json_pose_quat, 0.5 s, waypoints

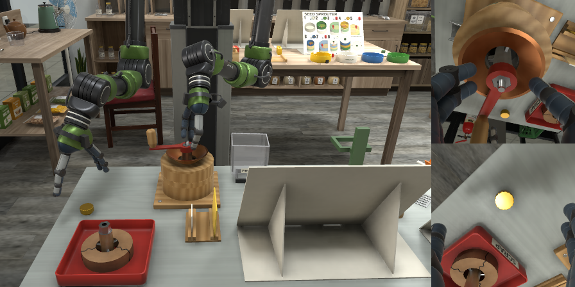R 562 -335 854, 0 0 -100, -82 57 0, 126, tips 0 -76 146, 12 74 146, -12 75 147. L 457 -45 916, 4 -19 -98, 97 23 0, 59, tips 0 38 146, 12 -38 146, -12 -37 147. Base. Camera 1419 -36 1356, -90 6 -43, 6 100 1
{"right": {"position": [0.562, -0.335, 0.854], "rotation": [0.002, 0.462, -0.887, 0.002], "gripper": 0.126, "thumb": [0.000, -0.076, 0.146], "index": [0.012, 0.074, 0.146], "middle": [-0.012, 0.075, 0.147]}, "left": {"position": [0.457, -0.045, 0.916], "rotation": [0.075, 0.617, 0.781, -0.059], "gripper": 0.059, "thumb": [0.000, 0.038, 0.146], "index": [0.012, -0.038, 0.146], "middle": [-0.012, -0.037, 0.147]}, "base": [0.000, 0.000, 0.000]}

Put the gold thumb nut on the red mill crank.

{"right": {"rotation": [0.002, 0.463, -0.886, 0.002], "index": [0.012, 0.074, 0.147], "middle": [-0.012, 0.074, 0.147]}, "left": {"position": [0.457, -0.045, 0.947], "rotation": [0.074, 0.617, 0.781, -0.060], "thumb": [0.000, 0.038, 0.145]}}
